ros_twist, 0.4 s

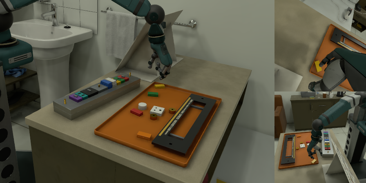R 324 -594 69, 21 44 -88, -16 -87 -47, 35, tips 15 13 124, 15 81 125, 7 43 74. Base. Camera -664 -1007 475, 81 40 -43, 47 -88 6

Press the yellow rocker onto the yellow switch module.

twist: {linear: {x: 0.002, y: 0.003, z: -0.016}, angular: {x: 0.01, y: 0.00, z: 0.00}}
gripper: {position: 0.035}
thumb: {thumb_x: 0.000, thumb_y: 0.000, thumb_z: 0.000}
index: {index_x: 0.000, index_y: 0.000, index_z: 0.000}
middle: {middle_x: 0.000, middle_y: 0.000, middle_z: 0.000}
cmd_vel: {linear: {x: 0.000, y: 0.000}, angular: {z: 0.000}}
